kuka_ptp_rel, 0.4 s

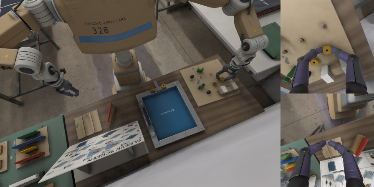R joints 93 55 -98 138 -85 -4 95, 260 -310 162, 0 0 -100, 20 98 0, 4, tips 0 -11 146, 0 10 146. L joints 64 71 -94 65 -60 4 -29, 301 601 24, 0 0 -100, 41 91 0, 21, tips 0 18 145, 0 -19 146. Torso joints 631. Base. Camera 648 37 836, -41 2 -91, 21 98 -7

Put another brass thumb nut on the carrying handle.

R: PTP_REL {A1 -0.02, A2 0.05, A3 -0.01, A4 -0.02, A5 0.02, A6 -0.02, A7 -0.07}
R: GRIP(4.8)
L: PTP_REL {A1 4.70, A2 4.20, A3 3.38, A4 12.80, A5 -7.70, A6 -4.95, A7 7.08}
L: GRIP(5.6)
